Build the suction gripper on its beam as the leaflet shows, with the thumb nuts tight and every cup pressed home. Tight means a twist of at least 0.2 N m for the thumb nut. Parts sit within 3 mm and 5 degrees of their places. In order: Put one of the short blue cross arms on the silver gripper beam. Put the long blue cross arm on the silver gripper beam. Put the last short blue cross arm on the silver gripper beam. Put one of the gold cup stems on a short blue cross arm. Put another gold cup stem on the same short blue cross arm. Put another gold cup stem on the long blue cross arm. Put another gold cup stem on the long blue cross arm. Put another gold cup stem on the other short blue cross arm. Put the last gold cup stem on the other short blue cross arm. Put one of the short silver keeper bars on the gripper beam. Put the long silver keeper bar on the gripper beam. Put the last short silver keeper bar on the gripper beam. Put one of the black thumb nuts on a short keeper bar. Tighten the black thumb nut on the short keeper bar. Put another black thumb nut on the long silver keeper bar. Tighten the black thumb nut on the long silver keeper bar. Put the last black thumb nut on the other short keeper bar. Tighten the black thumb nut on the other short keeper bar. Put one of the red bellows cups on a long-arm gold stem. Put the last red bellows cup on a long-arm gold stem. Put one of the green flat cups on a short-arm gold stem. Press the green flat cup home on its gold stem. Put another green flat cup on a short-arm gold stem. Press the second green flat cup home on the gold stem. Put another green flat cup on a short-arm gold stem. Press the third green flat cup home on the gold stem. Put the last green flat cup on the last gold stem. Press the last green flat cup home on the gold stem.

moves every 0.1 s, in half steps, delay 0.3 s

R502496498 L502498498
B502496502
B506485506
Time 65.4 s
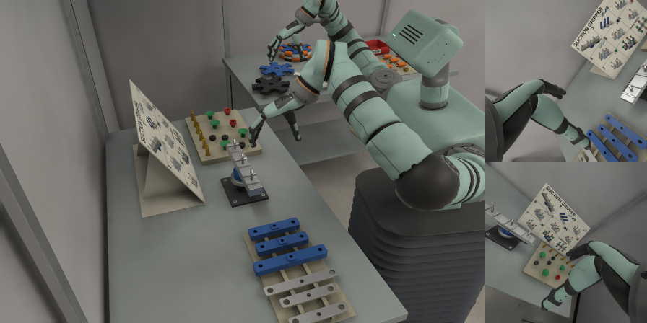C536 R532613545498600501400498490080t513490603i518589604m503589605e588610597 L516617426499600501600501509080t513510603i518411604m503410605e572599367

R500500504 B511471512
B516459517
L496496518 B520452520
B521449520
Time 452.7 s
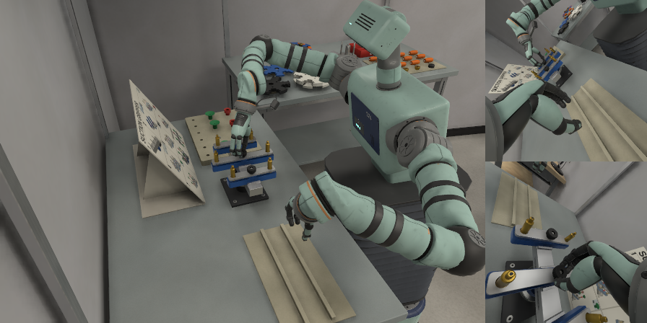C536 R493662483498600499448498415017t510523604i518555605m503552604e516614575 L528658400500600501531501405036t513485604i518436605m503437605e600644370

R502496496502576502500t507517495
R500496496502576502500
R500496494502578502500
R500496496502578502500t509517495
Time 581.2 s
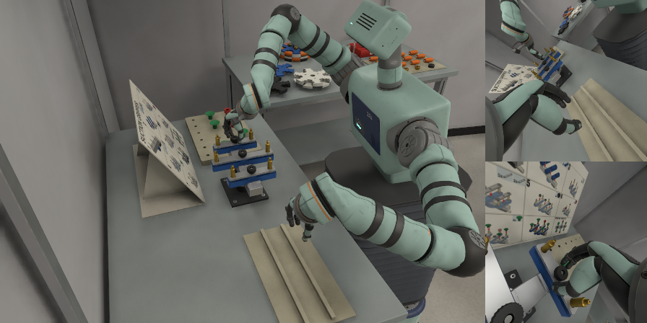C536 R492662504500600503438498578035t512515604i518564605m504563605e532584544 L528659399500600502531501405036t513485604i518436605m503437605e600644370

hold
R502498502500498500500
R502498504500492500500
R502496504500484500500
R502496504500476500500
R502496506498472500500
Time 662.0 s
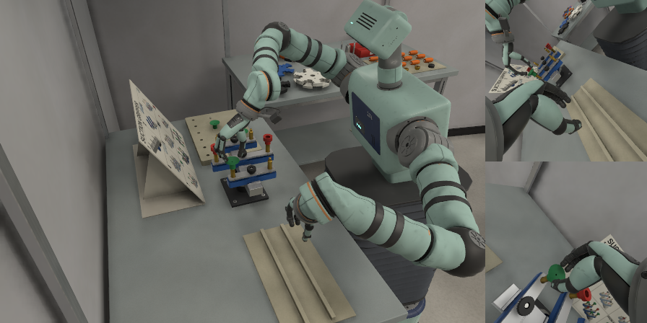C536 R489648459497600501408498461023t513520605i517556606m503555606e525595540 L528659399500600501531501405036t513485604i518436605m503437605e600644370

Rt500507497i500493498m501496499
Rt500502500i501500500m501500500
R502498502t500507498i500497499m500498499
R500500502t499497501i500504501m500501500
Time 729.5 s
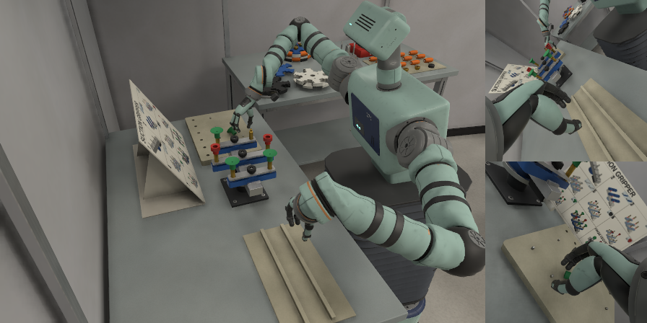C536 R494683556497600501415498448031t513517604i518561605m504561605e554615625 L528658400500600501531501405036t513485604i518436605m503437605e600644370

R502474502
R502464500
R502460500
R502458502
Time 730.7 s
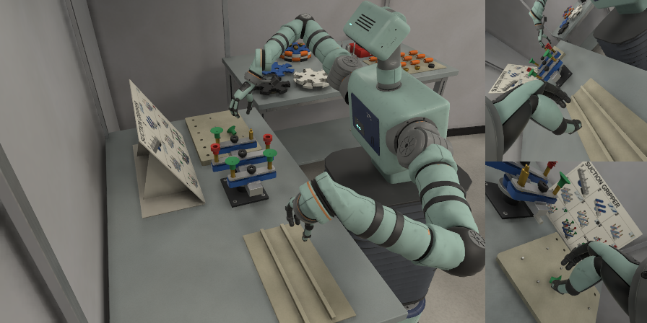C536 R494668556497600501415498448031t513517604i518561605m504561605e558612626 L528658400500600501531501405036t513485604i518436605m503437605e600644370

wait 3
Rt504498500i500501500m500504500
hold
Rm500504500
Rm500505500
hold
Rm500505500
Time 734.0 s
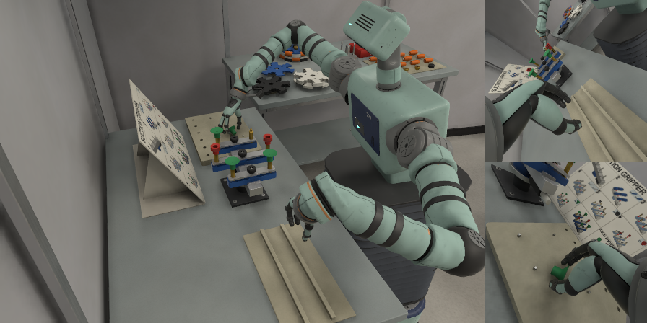C536 R484688560503600494426498433039t517516604i518562605m503573605e551617624 L528658400500600501531501405036t513485604i518436605m503437605e600644370

hold
R502500500
R502502498
R502504498
R502504498
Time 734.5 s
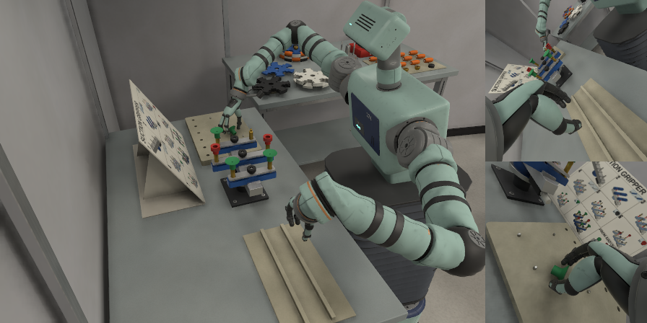C536 R484688560503600494426498433039t517516604i518562605m503573605e551617624 L528658400500600501531501405036t513485604i518436605m503437605e600644370

R502504500
R502502500
hold
hold
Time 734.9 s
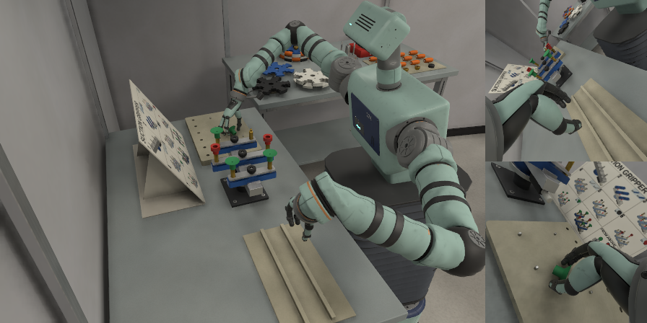C536 R484689560503600494426498433039t517516604i518562605m503573605e550617624 L528658400500600501531501405036t513485604i518436605m503437605e600644370

hold
Rt500508501i501496501
Rt500507501
Rt500508500
Rt500508499i500496500
Rt500506500i500496500
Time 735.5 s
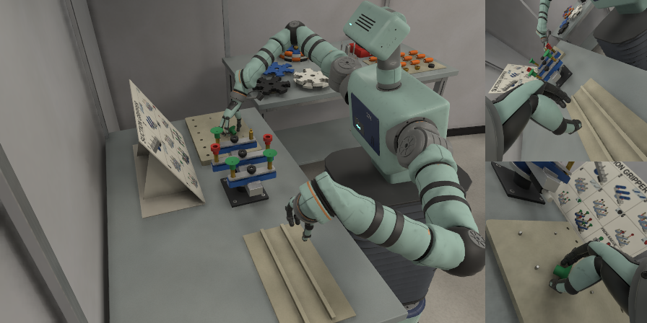C536 R484690560503600494426498433035t517519605i518561606m503573605e550618624 L528658400500600501531501405036t513485604i518436605m503437605e600644370

Rt500504500i500496500
Ri499495500
Ri499495499
Rt500503499i499494499
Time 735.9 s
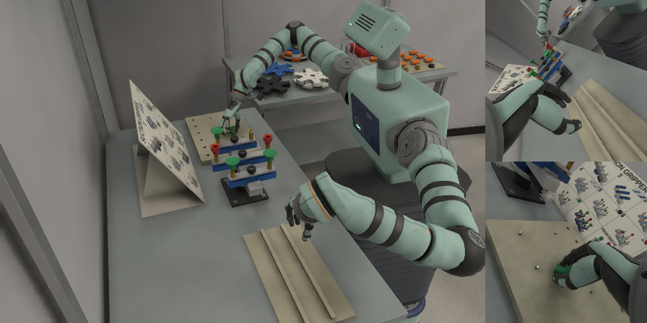C536 R484690560503600494426498433024t517527605i519556606m503573605e550618624 L528658400500600501531501405036t513485604i518436605m503437605e600644370

Ri499493498
hold
Rt501505498i500494498
Rt502506498
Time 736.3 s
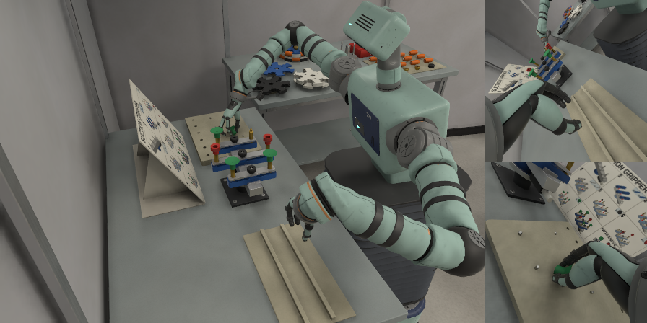C536 R484690560503600494426498433023t517527605i518553606m503573605e550618624 L528658400500600501531501405036t513485604i518436605m503437605e600644370

R502494500t502508498
R502490500
R504484500
R504482502
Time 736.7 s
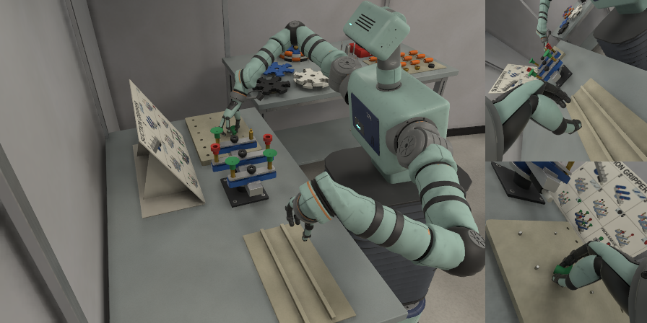C536 R484689560503600494426498433023t518527604i518552606m503573605e550618624 L528658400500600501531501405036t513485604i518436605m503437605e600644370

R502484502
R502488502
hold
R502496500
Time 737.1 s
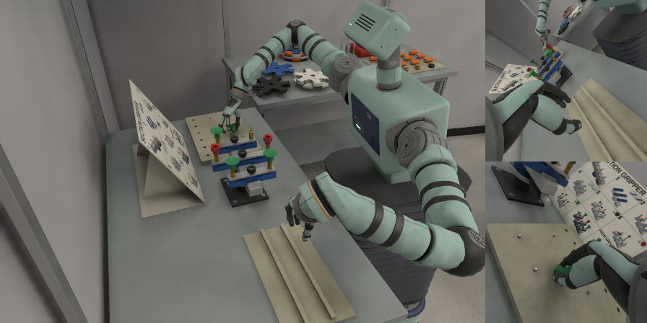C536 R484687560503600494426498433022t518528605i518553606m503573605e551617624 L528658400500600501531501405036t513485604i518436605m503437605e600644370

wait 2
R502494500
R502492498500498502500
R504490498500494506500
R506488500500492510500
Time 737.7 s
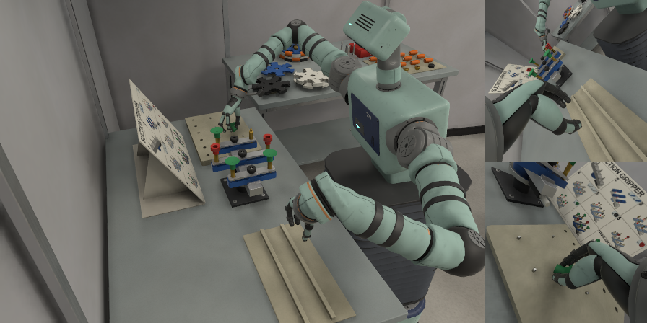C536 R484686560503600494426498433022t518528605i518553606m503573605e552617624 L528658400500600501531501405036t513485604i518436605m503437605e600644370

R508482498502488512500
R508476496502486514500
R508474494502484518500
R508470494503480520500
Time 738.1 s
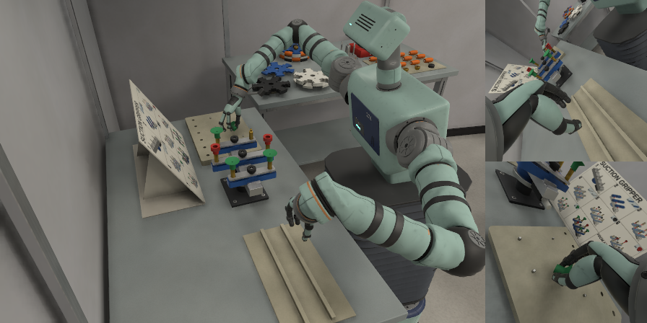C536 R484684559498600494430494429022t518528605i518553606m503573605e553616625 L528658400500600501531501405036t513485604i518436605m503437605e600644370

R510468494505478522500
R510468494505478522500
R510466494503476524500
R510468494503476524500
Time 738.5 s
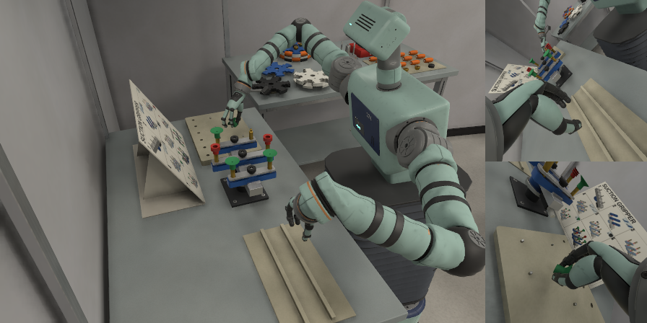C536 R485678558484599495442487420022t518528605i518553606m503573605e557615627 L528658400500600501531501405036t513485604i518436605m503437605e600644370

R510468494505478524500
R510468492505476524500
R512468492503476522500
R512468492503478522500
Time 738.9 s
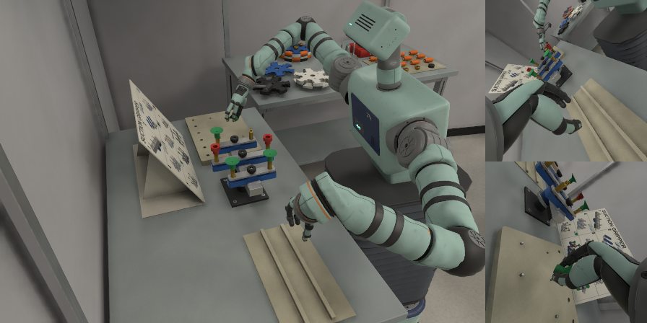C536 R486670556468594494460481411022t518528605i518553606m503573605e562615628 L528658400500600501531501405036t513485604i518436605m503437605e600644370

R512470490505478524500
R512472488505476524500
R512474484503476524500
R511474480503476524500
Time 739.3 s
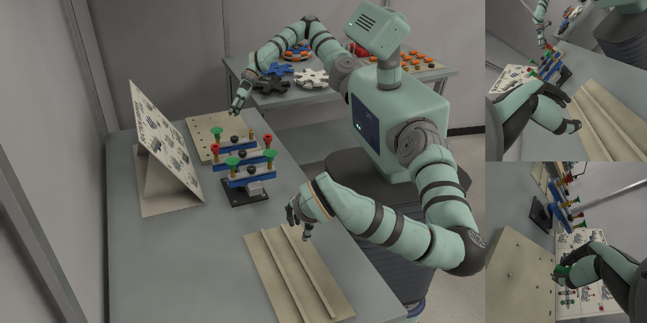C536 R488663553453587490480478405022t518528605i518553606m503573605e565614629 L528658400500600501531501405036t513485604i518436605m503437605e600644370

R513472474505476524500
R515470468505478522500
R519472459503478522500
R519474455503476524500
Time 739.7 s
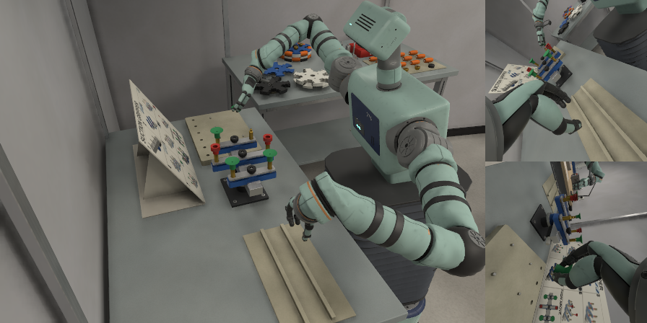C536 R490658549441579484499479402022t518528604i518553606m503573605e567614630 L528658400500600501531501405036t513485604i518436605m503437605e600644370

R519476451503476524500
R519480447503476524500e468492487
R521480445505476524500
R523480447505478524500
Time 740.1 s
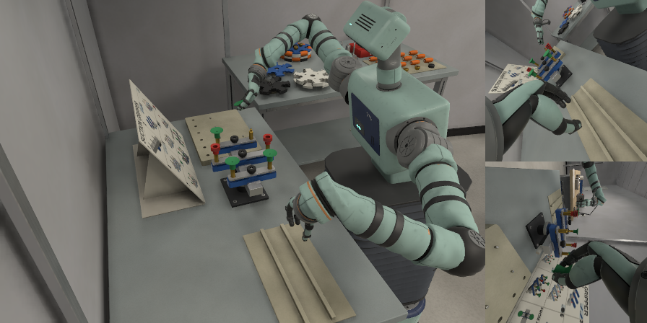C536 R493651540432568475520484403022t518528604i518553606m503573605e565613629 L528658400500600501531501405036t513485604i518436605m503437605e600644370

R521482449503478522500
R519484451503478520500
R515488456502484516500
R513492460500488512500
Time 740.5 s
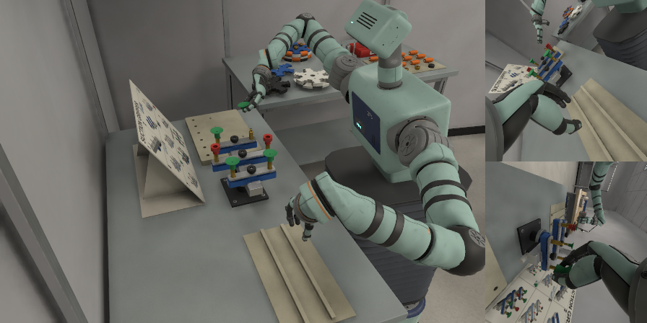C536 R497647527425556464539493408022t518528604i518553606m503573605e558612626 L528659399500600501531501405036t513485604i518436605m503437605e600644370

R513496458
R513498456500498502500
R511502458e457496469
R507506462e459502471
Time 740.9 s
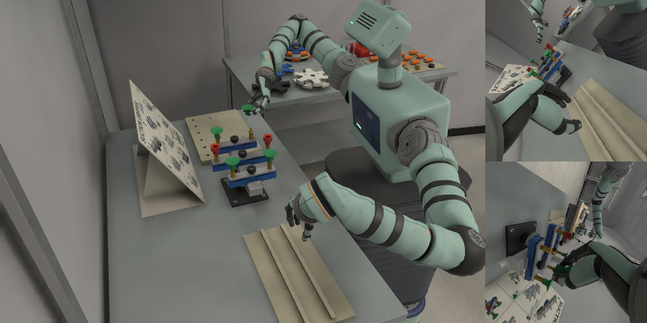C536 R501644516424547455551500414022t518528604i518553606m503573605e549611621 L528659399500600501531501405036t513485604i518436605m503437605e600644370

R505510474
R504514486
R504512496
R504508500
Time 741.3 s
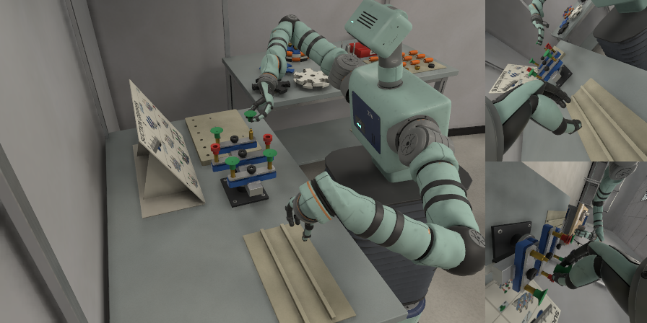C536 R502645507424547455552500414022t518528604i518553606m503573605e542611616 L528658399500600501531501405036t513485604i518436605m503437605e600643370

R504502502
hold
hold
hold
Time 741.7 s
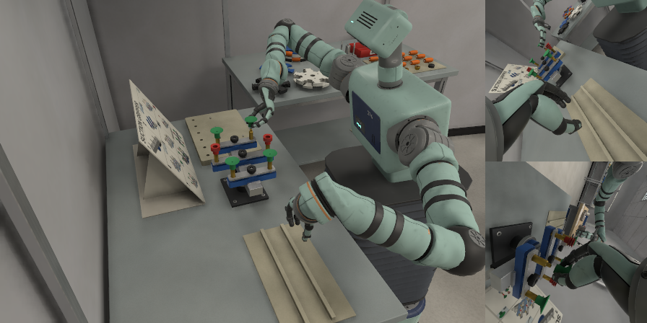C536 R503648505424547455552500414022t518528604i518553606m503573605e539614615 L528659399500600501531501405036t513485604i518436605m503437605e600644370

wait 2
R502500502
R500502502
R500502500
R502502500
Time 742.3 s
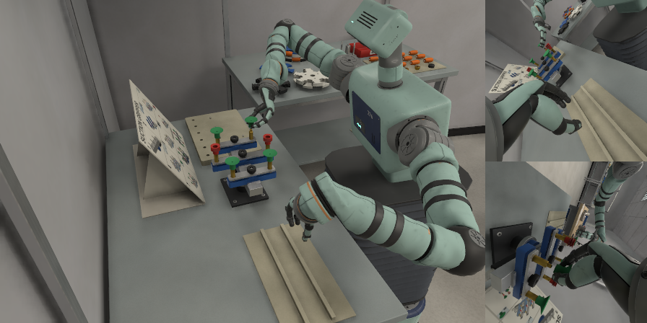C536 R503649505424547455552500414022t518528604i518553606m503573605e540614615 L528658399500600501531501405036t513485604i518436605m503437605e600644370

R502502502
hold
hold
hold
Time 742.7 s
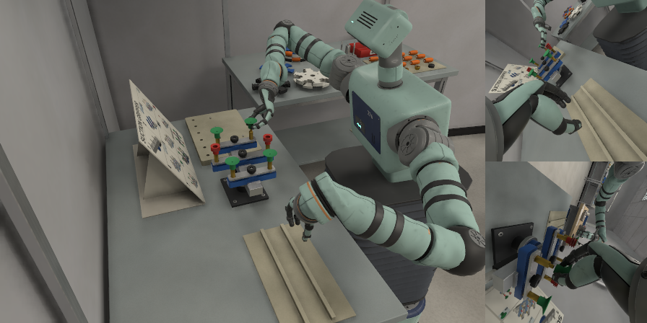C536 R502650505424547455552500414022t518528604i518553606m503573605e539615615 L528659399500600501531501405036t513485604i518436605m503437605e600644370

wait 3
R502500500
R502502500
R502504502
R502502502
R502502502
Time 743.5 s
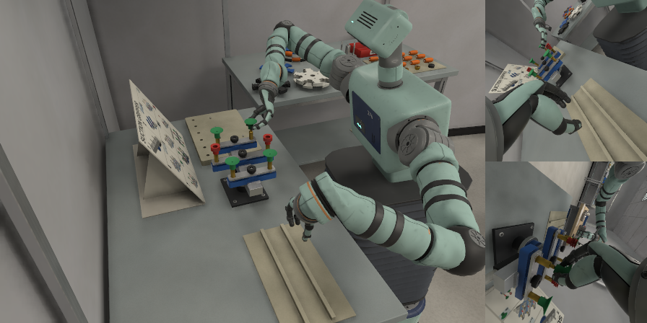C536 R502650505424547455552500414022t518528604i518553606m503573605e539615615 L528659399500600501531501405036t513485604i518436605m503437605e600644370

R502502502
R504502502
hold
R502498502
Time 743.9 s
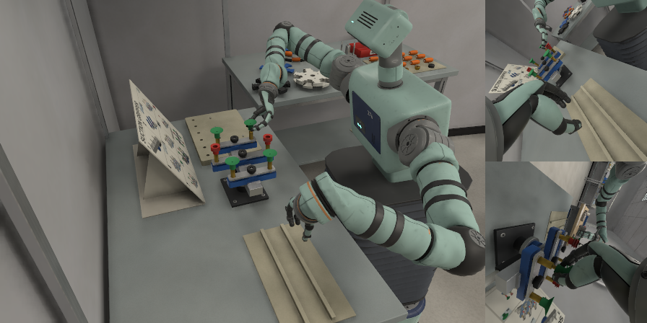C536 R502651505424547455552500414022t518528604i518553606m503573605e539616615 L528659399500600501531501405036t513485604i518436605m503437605e600644370

hold
hold
hold
R502498502t498500500
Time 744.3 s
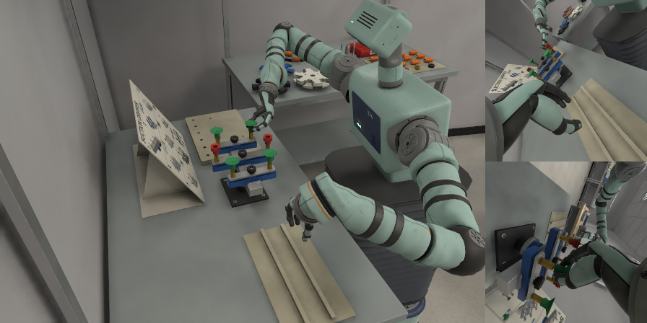C536 R502652505424547455552500414022t518528604i518553606m503573605e539616615 L528659399500600501531501405036t513485604i518436605m503437605e600644370

R502500502t497501500
R502502502t496502500
R500502502t497505499
R500502502t499507498
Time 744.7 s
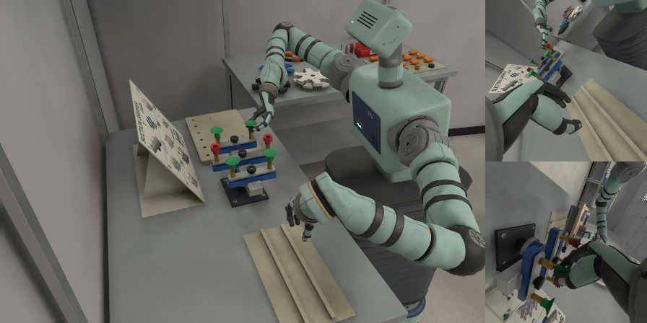C536 R502652505424547455552500414023t517527605i518553606m503573605e539616615 L528659399500600501531501405036t513485604i518436605m503437605e600644370

R502502502t502508497
R502502502
R502502502t504500500
R502502502t505500501
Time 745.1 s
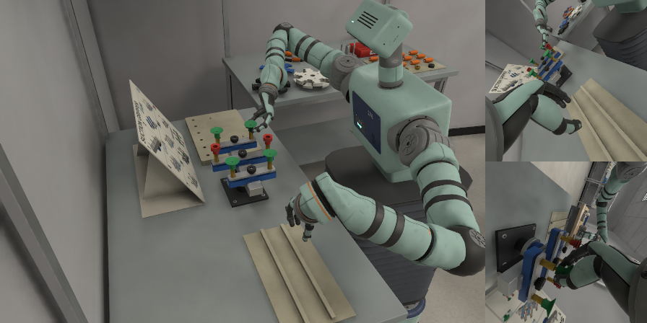C536 R502652505424547455552500414022t514528605i518553606m503573605e538617615 L528659399500600501531501405036t513485604i518436605m503437605e600644370

R502502502t506501500
Rt506504499
R500500504t504507498
Rt501509497
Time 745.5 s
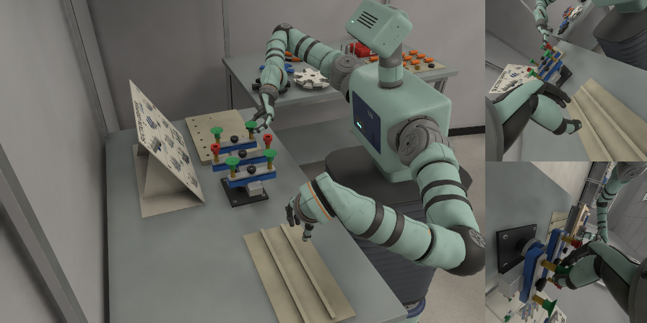C536 R503653505424547455552500414024t518526605i518552606m503573605e538618615 L528659399500600501531501405036t513485604i518436605m503437605e600644370

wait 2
Rt496500500
Rt494500500
Rt493502500
R502494504t494505499
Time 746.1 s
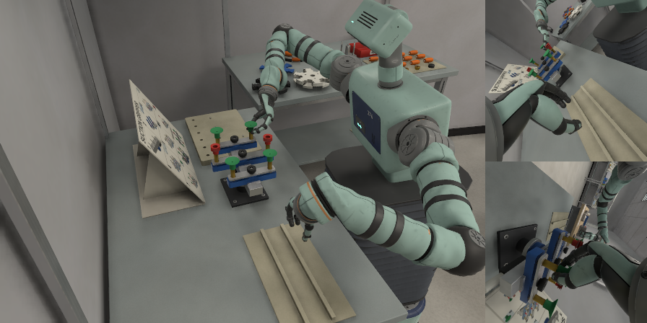C536 R502654505424547455552500414022t519528604i518553606m503573605e538618615 L528659399500600501531501405036t513485604i518436605m503437605e600644370

Rt498507498
R500494502t503508497
R502492502
R504492504
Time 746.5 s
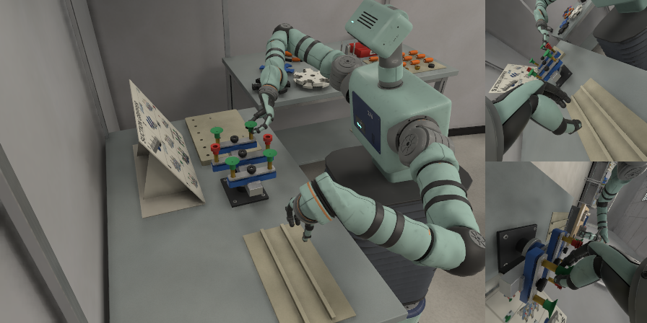C536 R502653505424547455552500414022t512527605i518552606m503573605e538618615 L528659399500600501531501405036t513485604i518436605m503437605e600644370

R504492502t503499501
Rt505499501
R504494502t505500501
Rt504503499
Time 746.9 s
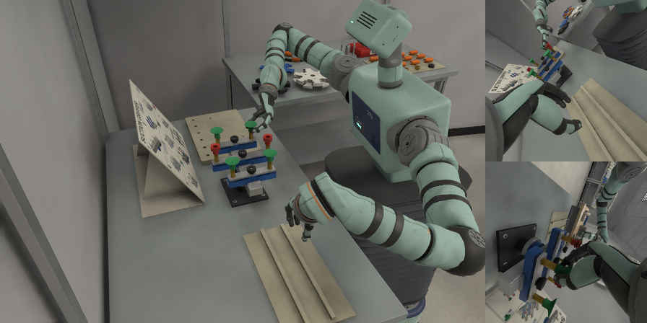C536 R502653505424547455552500414022t515529604i518553606m503573605e538617615 L528659399500600501531501405036t513485604i518436605m503437605e600644370

Rt502505498
Rt499505498
Rt501497499i500507500
Rt506484500i500508500
Rt508479500i499507500
Rt501481499i499509500
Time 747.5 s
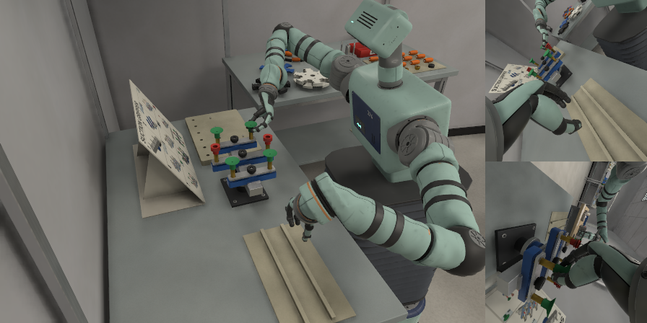C536 R502652505424547455552500414023t519527605i518552606m503573605e538617615 L528659399500600501531501405036t513485604i518436605m503437605e600644370

Rt495489499i500509500
Rt493497500i500509500
Rt495501500i501506499
hold
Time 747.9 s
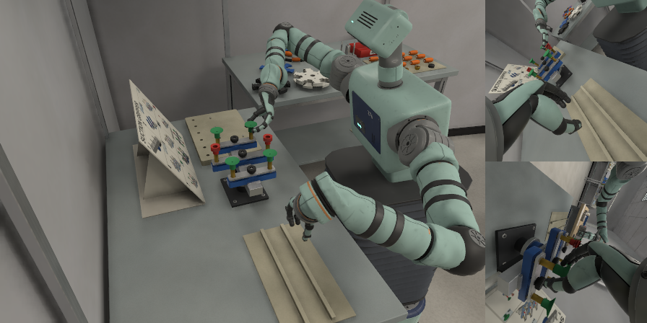C536 R502652505424547455552500414045t525509605i517561606m503573605e538617615 L528658399500600501531501405036t513485604i518436605m503437605e600644370

Ri500502500
hold
hold
R502496502500502500500t495500500m500499500
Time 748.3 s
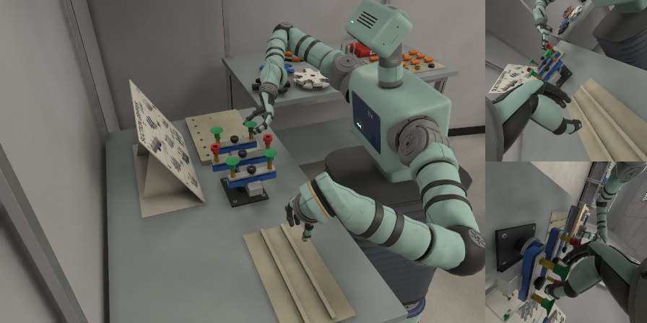C536 R502652505424547455552500414053t518507604i518571605m503573605e538617615 L528658399500600501531501405036t513485604i518436605m503437605e600644370

R502496502500502498500
R502496500502502494500
R500496500504504492500
R502494500504506488500
R502492502504506486500
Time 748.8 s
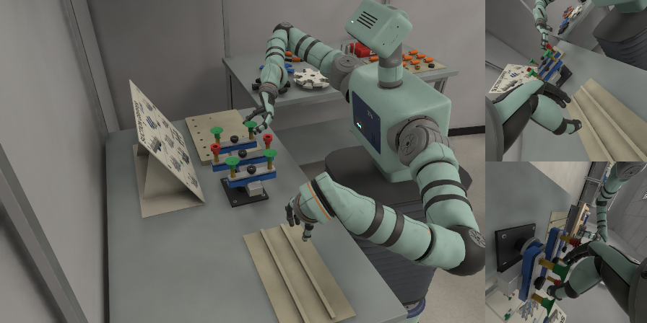C536 R502652505425548455551500414052t514507604i518571606m503572605e538617615 L528659399500600501531501405036t513485604i518436605m503437605e600644370

R502492502504508484500
R502492500505510480500
R502490500505510476500
R502488500507510474500
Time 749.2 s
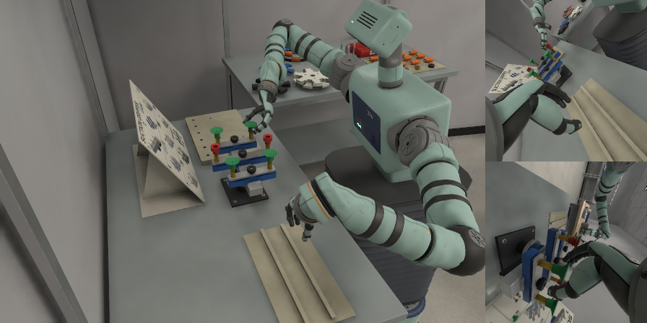C536 R502652505428557460547498412052t513507604i518571606m503572605e538613614 L528659399500600501531501405036t513485604i518436605m503437605e600644370

R500488500507512472500
R500490500507512472500
R502490500507512472500
R502488500507514470500
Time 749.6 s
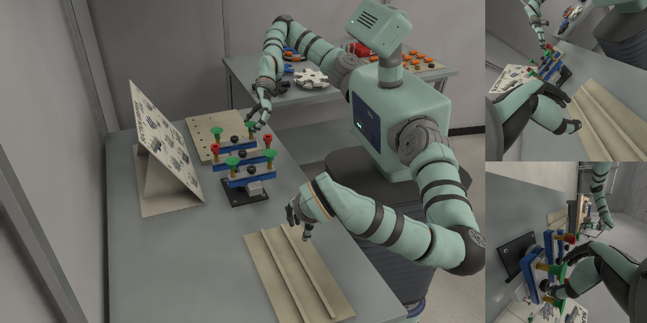C536 R502651505437571469539494408052t513507604i518571606m503572605e537609611 L528659399500600501531501405036t513485604i518436605m503437605e600644370

R500488500509514470500e491482478
R500490500509512472500e489482476
R498490498507512472500
R500488500507512472500
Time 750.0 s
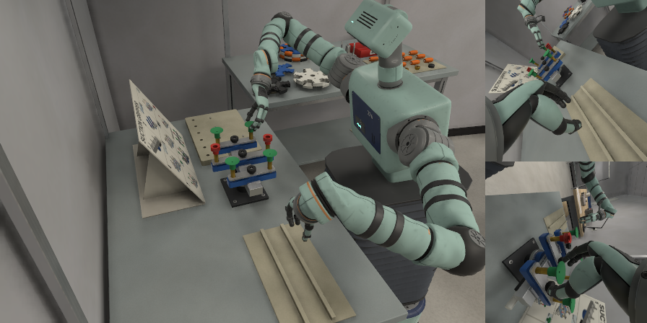C536 R502650505453586479527492404052t513507604i518571606m503572605e535605607 L528658399500600501532501405036t513485604i518436605m503437605e600644370

R502492502507512472500
R500490500507512474500
R498490502505512476500
R498492502505510478500
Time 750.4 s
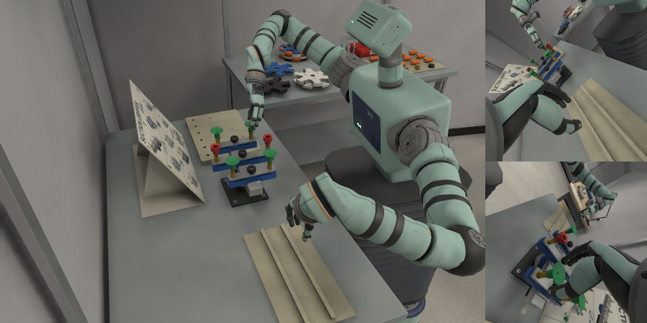C536 R502649505471595489517493402052t513507604i518571606m503572605e533602603 L528659399500600501531501405036t513485604i518436605m503437605e600644370

R500492502506508482500
R500494502504506486500
R502494502504506488500
R502494502502504490500
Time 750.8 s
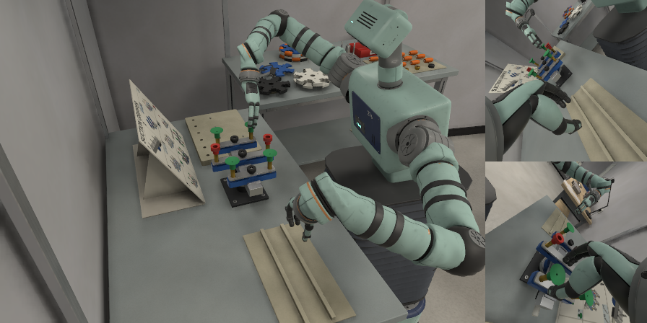C536 R501648506490599496507496400052t513507604i518571606m503572605e531601599 L528659399500600501531501405036t513485604i518436605m503437605e600644370

R502496502502504494500
R500496502502502496500
R500496502
hold
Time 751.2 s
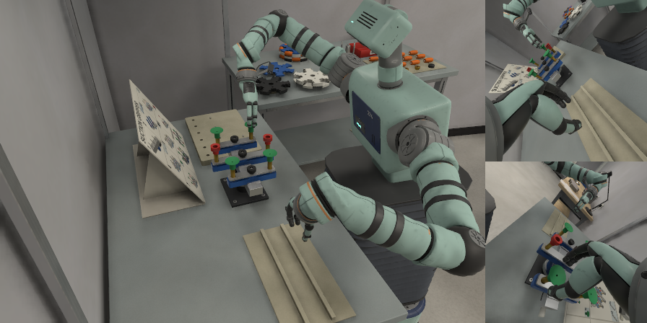C536 R502648506498600498503498400052t513507604i518571606m503572605e530600597 L528659399500600501531501405036t513485604i518436605m503437605e600644370

hold
Rt500506500i500495500m500494500
Rt500512500i500490500m500489500
Rt500513500i500489500m500488500
Rt500511500i500488500m500488500
